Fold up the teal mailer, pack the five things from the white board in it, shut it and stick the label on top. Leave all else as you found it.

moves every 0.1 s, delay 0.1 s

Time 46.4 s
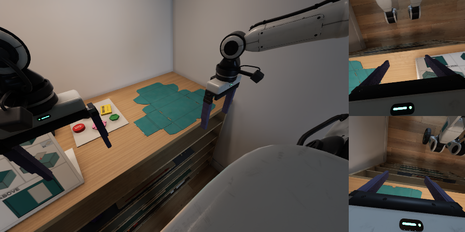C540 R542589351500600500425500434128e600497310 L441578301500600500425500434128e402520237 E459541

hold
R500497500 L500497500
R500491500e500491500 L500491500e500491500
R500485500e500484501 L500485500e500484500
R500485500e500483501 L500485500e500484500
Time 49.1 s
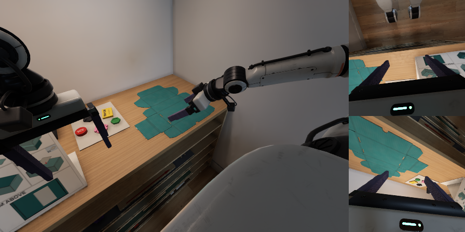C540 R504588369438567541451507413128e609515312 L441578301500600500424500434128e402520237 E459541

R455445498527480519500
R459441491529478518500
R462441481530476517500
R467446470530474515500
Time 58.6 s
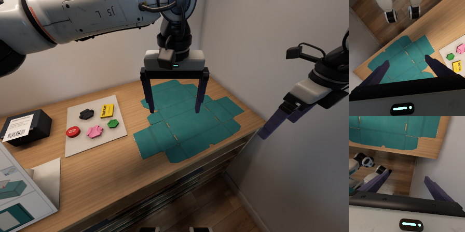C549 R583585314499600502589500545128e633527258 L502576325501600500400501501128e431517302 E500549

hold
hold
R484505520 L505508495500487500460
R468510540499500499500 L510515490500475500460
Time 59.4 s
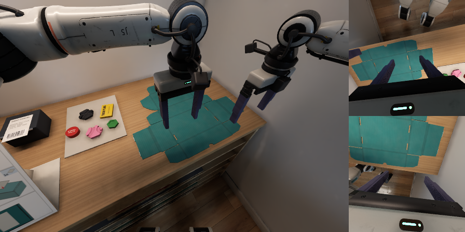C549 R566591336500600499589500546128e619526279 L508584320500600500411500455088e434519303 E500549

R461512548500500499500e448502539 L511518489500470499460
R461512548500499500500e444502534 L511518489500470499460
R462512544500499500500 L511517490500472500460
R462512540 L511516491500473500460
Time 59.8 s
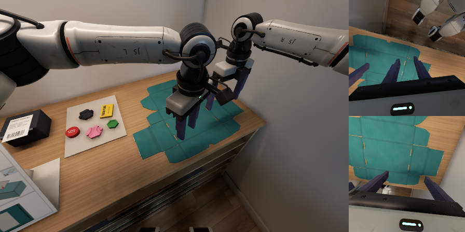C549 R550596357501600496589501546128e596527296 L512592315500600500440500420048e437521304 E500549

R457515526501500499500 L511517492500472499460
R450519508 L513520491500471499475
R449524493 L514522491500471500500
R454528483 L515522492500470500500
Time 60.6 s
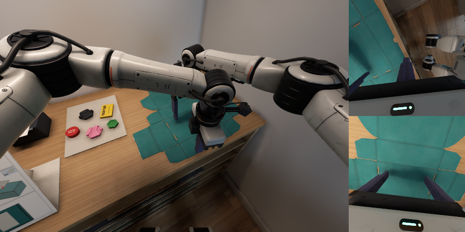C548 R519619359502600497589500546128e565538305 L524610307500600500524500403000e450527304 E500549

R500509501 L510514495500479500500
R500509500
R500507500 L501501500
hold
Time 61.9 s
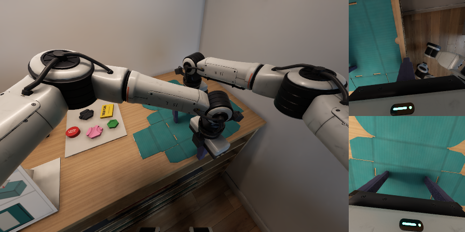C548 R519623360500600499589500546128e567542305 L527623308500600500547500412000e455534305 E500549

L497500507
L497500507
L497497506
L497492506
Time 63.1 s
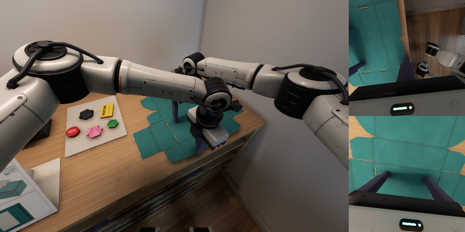C548 R519622360500600499589500546128e567542305 L525615310500600500547500412000e452531305 E500549

L504519495
L502509499
hold
hold
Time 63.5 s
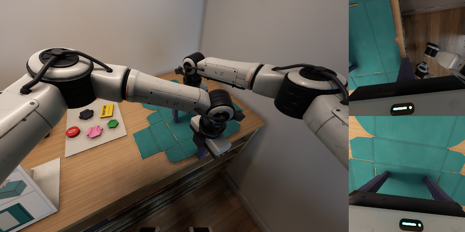C548 R519622360500600499589500546128e567542305 L527621307500600500547500412000e455533305 E500549

hold
hold
L500501503
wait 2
L499505504
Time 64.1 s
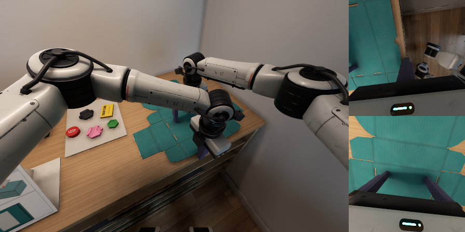C548 R519622360500600499589500546128e567542305 L527621307500600500547500412000e455533305 E500549

L498509506
L497507507
L497503508
L497501508
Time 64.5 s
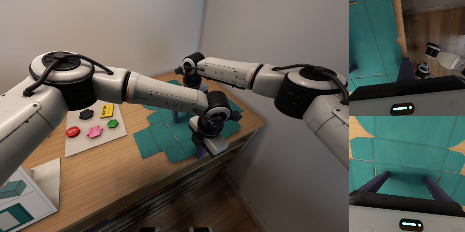C548 R519622360500600499589500546128e567542305 L526623309500600500547500412000e454535305 E500549

L496500508
L496496508
L496492509
L496489509
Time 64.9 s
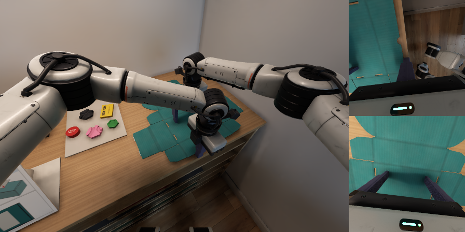C548 R519622360500600500589500546128e567542305 L526622310500600499547499412000e453535305 E500549

L496488509
L495489510
L496490509
L500492502
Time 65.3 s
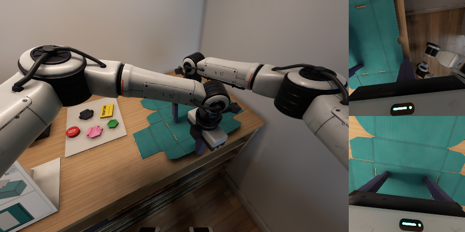C548 R519622360500600500589500546128e567542305 L525617311501600499547499412000e452532305 E500549

L504497494
L506509490
L505520492
L503517496
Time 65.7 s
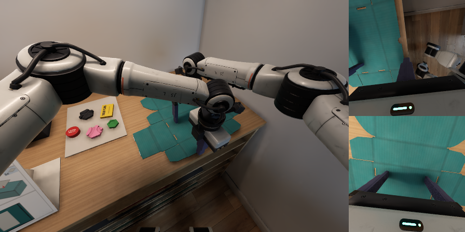C548 R519622360500600499589500546128e567542305 L526617309500600500547500412000e454532305 E500549

hold
hold
hold
L499505503
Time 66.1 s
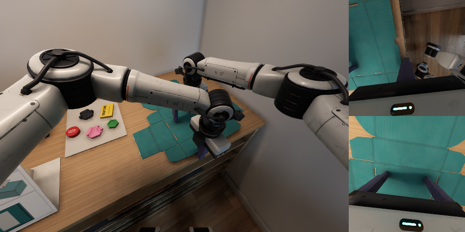C548 R519622360500600499589500546128e567542305 L527621308500600500547500412000e455534305 E500549

L498509504
L497507505
L496503507
L496501508
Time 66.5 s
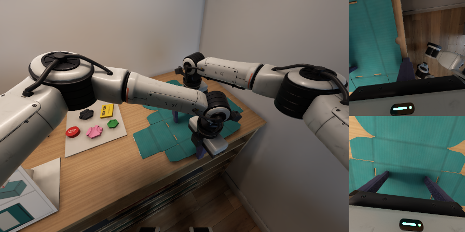C548 R519622360500600499589500546128e567542305 L526623309500600500547500412000e454535305 E500549

L497500508
L497496508
L497492507501500500500
L497489508
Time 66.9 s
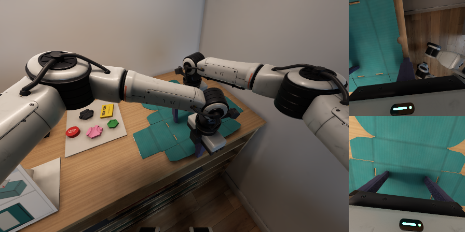C548 R519622360500600500589500546128e567542305 L525622310500600499547499412000e453535305 E500549

L496489508
L496489509
L497490508
L501493500
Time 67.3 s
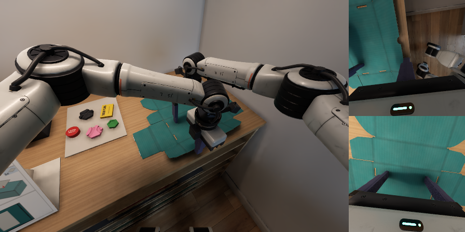C548 R519622360500600500589500546128e567542305 L525617312501600500547499412000e451532305 E500549

L505497492
L507509489
L506520492
L503517496
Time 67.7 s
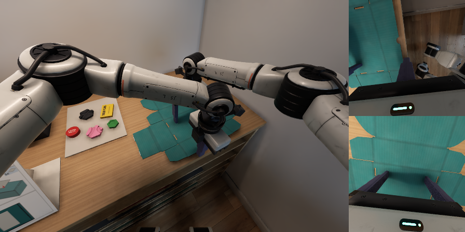C548 R519622360500600499589500546128e567542305 L526618308500600501547500412000e453532305 E500549

hold
hold
hold
L499504504
L497507507
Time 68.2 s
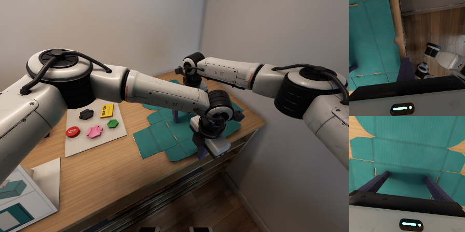C548 R519622360500600499589500546128e567542305 L527621307500600501547500412000e454534305 E500549

L496506510501500501500
L495501511503500502500
L496495508506500503500
L496490508508499505500
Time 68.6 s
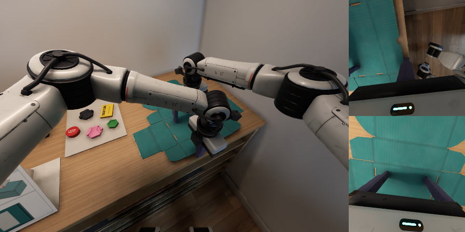C548 R519622360500600500589500546128e567542305 L525622310499600503547503412000e454534305 E500549

L496488509511499507500
L495487510513500507500
L494488512512500506500
L493489514509500505500
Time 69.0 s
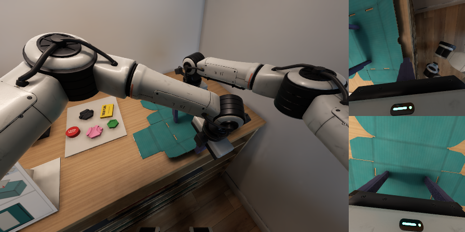C548 R519622360500600500589500546128e567542305 L524617313490598519546522414000e459528304 E500549

L491489517506499504500
L489490521504499503500
L487490526
L484491530502500501500
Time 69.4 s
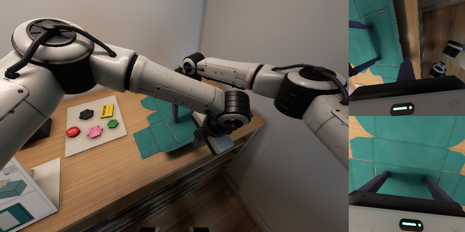C548 R519623360500600500589500546128e567542305 L521612318486595527545530416000e460523303 E500549

L484494530503500502500
L484499529505499503500
L485504528508499505500
L486508526510500506500
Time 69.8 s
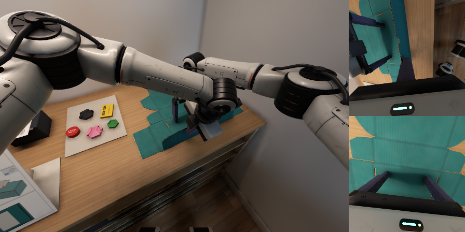C548 R519622360500600500589500546128e567542305 L515609329484593532544536418000e456521303 E500549

L488511523510500506500
L489513520509499505500
L492514515508499505500
L493513512507500504500
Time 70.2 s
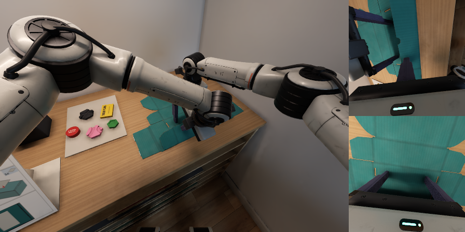C548 R519622360500600500589500546128e567542305 L512614336477587543541549423000e459523303 E500549

L494513512506500503500
L494515512505500503500
L494516512503499502500e503514501
L494518511502500502500e499517502
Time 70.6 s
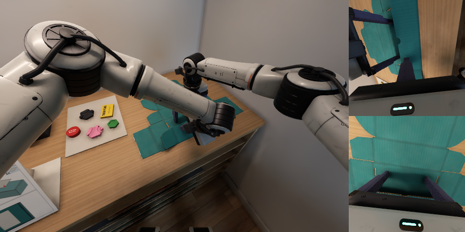C548 R519623361500600500589500546128e567542306 L511615338473582551538558428000e463524303 E500549

L494518511502500501500e499515502
L494519511502500501500
hold
hold
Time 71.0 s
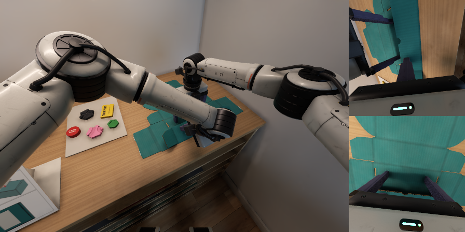C548 R519623361500600500589500546128e567542306 L511616339472579554537561430000e464527303 E500549

R503518494496499498500
L496512508498500499500
L500496500493500497500
R503515494497499498460 L505478491489500494500
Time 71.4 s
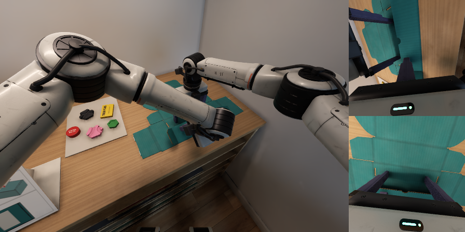C548 R519622360500600500589500546128e567542305 L511617339472581552538559429000e464528303 E500549

R503503496497499498460 L510466481488500493500
R504489499497499499460 L513464476487500493540
R506480512498500499460 L512474479483500491540
R506478523500500500460 L508487485481500490540
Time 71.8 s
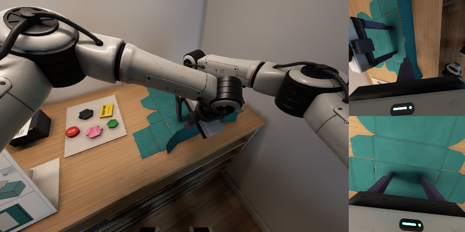C549 R520619360501600497588500547088e567541304 L515603329482592535543539419000e456520302 E500549

R503489516500500500460 L504502492484500491540
R502497506500500499460 L503514496489500494523
R501500500500500499460 L502525498496500498500
R500500500 L500530500501500501460
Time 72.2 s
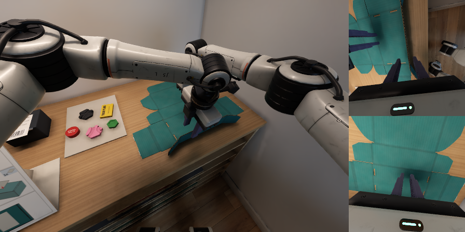C549 R521615365502600496588500547012e561539305 L517605326492599515546517413044e449524304 E500549

L499521501502500501460
L499507501501500500460
L500501500500500500464
hold
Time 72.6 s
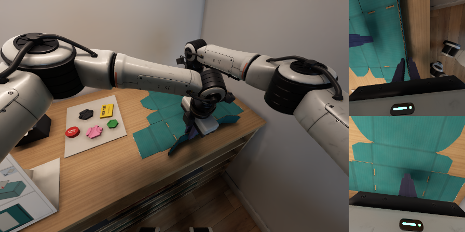C549 R522615365502600497589500547000e560539305 L517612326491598517546519413004e450528304 E500549

hold
R500501500
hold
R499501498 L498500499
R495501487500502500500 L492500489500502500500
R491500476500504500500 L485500478500504500500
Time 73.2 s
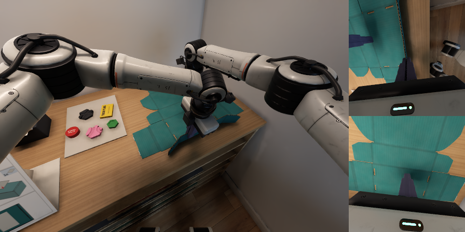C549 R521615365502600497589500546000e560539304 L517612326491598517546519413003e450528304 E500549

R489499471500505500500 L481500472500505500500
R489500471500506501500 L481500472500505500500
R489501471500506501500 L481501473500505500500
R488501470499505500500 L481501473499505500500
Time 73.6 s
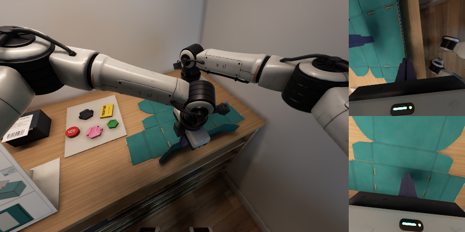C549 R517615354502600497592500540000e570537304 L509612315493598518540520410003e442526305 E500549

R488500470499505500500 L481501473499505500500
R488500471499506500500 L481500473499505500500
R489500471499506500500 L481500472499505501500
R489500471499505500500 L481501473500505501500
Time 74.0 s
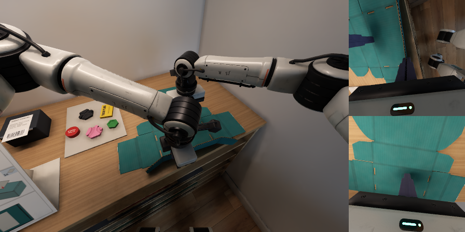C549 R512615341501600497595500532000e574536304 L501612303494598518532519407003e434524304 E500549

R489500471499505500500 L481501473500505500500
R489501473499505500500 L482500474499505500500
R493501483 L489500484499503500500
hold
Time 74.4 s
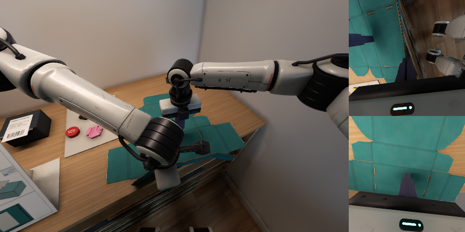C549 R507615328501600497597500524000e575536304 L493612292496598519524520405003e428523303 E500549

hold
hold
R500500500500500500500
hold
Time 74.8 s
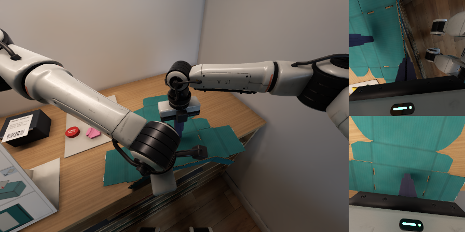C549 R506615327501600496597500524000e575536304 L492612290495598519524519405003e428523303 E500549

R500500500 L500500499
hold
L500500499
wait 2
R501500500 L501500500
R502500500500501500500 L502500500500501500500 B500500502
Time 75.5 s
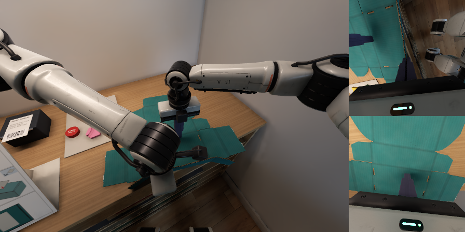C549 R506615327501600496597500524000e575536303 L492612290495598519524519405003e428523303 E500549

R503500500 L502500500 B500500506
R503500500 L502500500 B500500509
R504500500500501500500 L503500500500501500500 B500500512
R506500500500502500500 L504500501500502500500 B500500514
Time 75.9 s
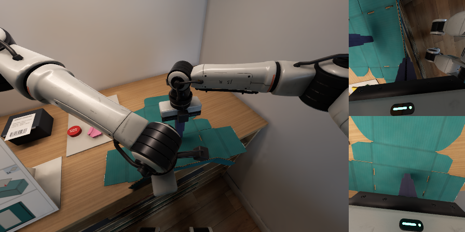C549 R507615327501600496597500523000e576536303 L492612290496598519523519405003e429523303 E500549

R508500499500502500500 L506500501500502500500 B500500516
R510500499500503500500 L507500501500502500500 B500500518
R512501499500503500500 L507500500500502500500 B500500520
R513501499500503500500 L508500500500502500500e507497501 B500500521
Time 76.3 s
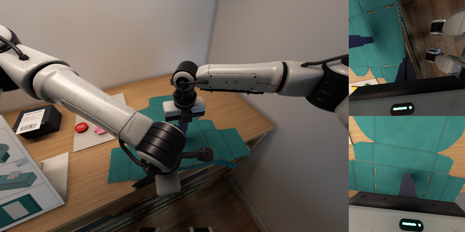C549 R511615326501600497598500519000e580536303 L495612290496598519519519404003e431523304 E500549

R514500498500504500500 L509500501500502500500 B500500522
R515500498500504500500 L510500501500503500500 B500500522
R516500498500504500500 L510500501500503500500 B500500522
R517500498500504500500 L511500500500503500500 B500500522
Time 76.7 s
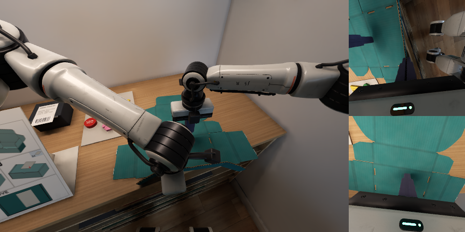C549 R517615326500600497599500514000e586535301 L499612290498598519513519403003e434523304 E500549

R517500497500504500500 L511500500500503500500 B500500522
R516500497499504500500e514497495 L510500500500503500500 B500500520
R515500497499504499500e511495495 L510500500500503500500 B500500519
R515500497500504499500 L510500499500503500500 B500500517
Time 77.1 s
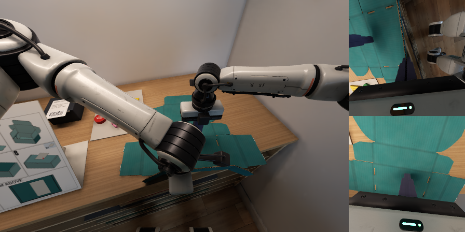C549 R524615325500600496600501508000e593535298 L504612290499598519507519402003e438523304 E500549

R513500497500504500500 L510500499500503500500 B500500515
R513500497500504500500 L509500499500503500500 B500500512
R511500497500503500500 L508500499500503500500 B500500509
R509500497500502500500 L507500499 B500500506
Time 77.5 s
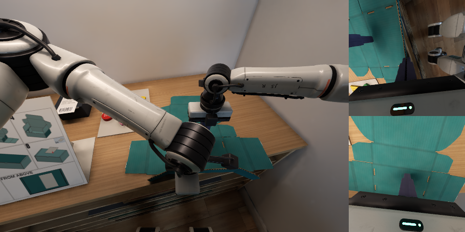C549 R530615323500600496600500502000e598534296 L508612290499598519502519402003e442524304 E500549

R508500498500502500500 L505500500500502500500 B500500503
R506500499 L504500500
R504500499500501500500 L503500500500502500500
R502500499 L502500499
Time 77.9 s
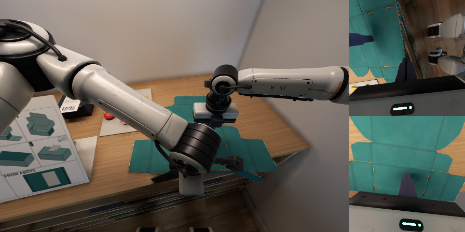C549 R534615322500600497600500499000e601534294 L510612290500598519500519402003e444524304 E500549

hold
R501500500
hold
hold
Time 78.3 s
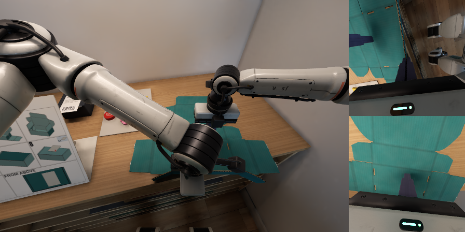C549 R534615322500600497600500498000e602534294 L511612290500598519499519402003e445524304 E500549

hold
R517498518502500500500 L500500500500500500521
R534495535504500500500 L500497499
R541494541505500500500 L501480497499500500500
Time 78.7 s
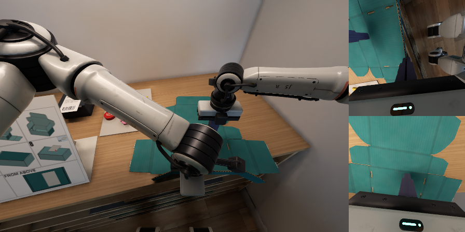C549 R540614327500600499600500498000e603534293 L511612290500598520499520402003e445524304 E500549

R540495541505500500500 L501464494498498499540
R539495541506500500500 L503466496499492498540
R539495541506499500500 L505478500500485496540
R540495542505499499500 L507488504500479494540
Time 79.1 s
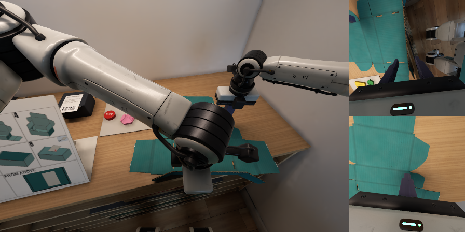C548 R557612345499600506600501499000e609533289 L512600288501598518507518402069e443518304 E500549

R539496540505500499500 L507495505501475492540
R537507533505500499500 L507497505501474492530
R533517524504500500500 L507498505501474492500
R520514513 L508499506502474492500
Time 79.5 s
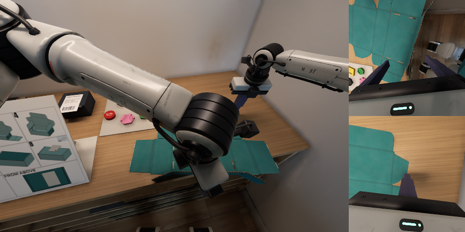C548 R574613361500599512600500499000e610535288 L515597290505598521545516412128e443517303 E500549

L508500506502474492500
R500500500501500499500 L510501509502474493500
L512504512502474494500
L514506514502473494500
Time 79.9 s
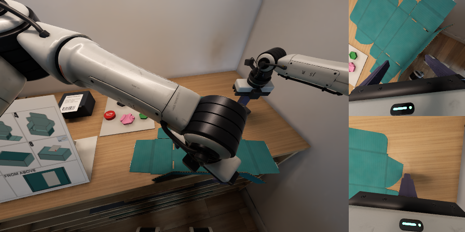C548 R577616363500599514600500499000e611537287 L519597294507596526577511437128e445518303 E500549

L514507514503473494500e517502499
L513507514503474494500e518502498
L512508514503474494500
L511512513502475494500
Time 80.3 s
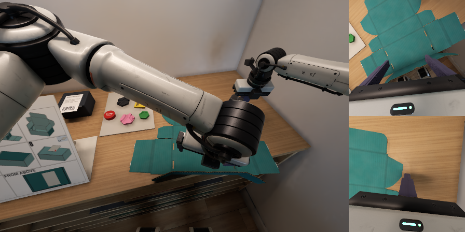C548 R577616363500599514600500499000e611537287 L525600300503595531596505474128e453519303 E500549

L510519512502478495500
L507535510502487497500
L503548507
L501539503
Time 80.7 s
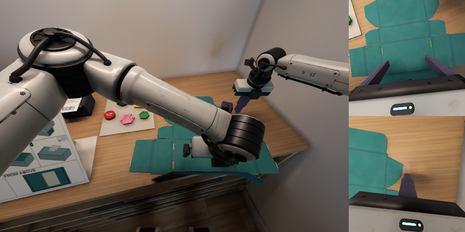C548 R577616363500599514600500499000e611536287 L529612305500594534600500500128e459526303 E500549

L500522500
L500513499
L500511500
L500509500
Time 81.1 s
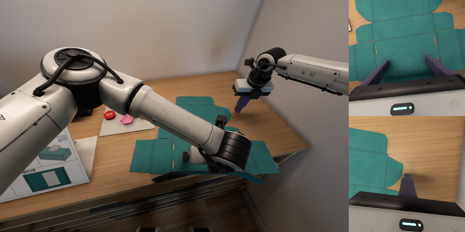C548 R577616363500599514600500499000e611537288 L529621305500594535600500499128e461533303 E500549

hold
hold
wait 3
R500501502
hold
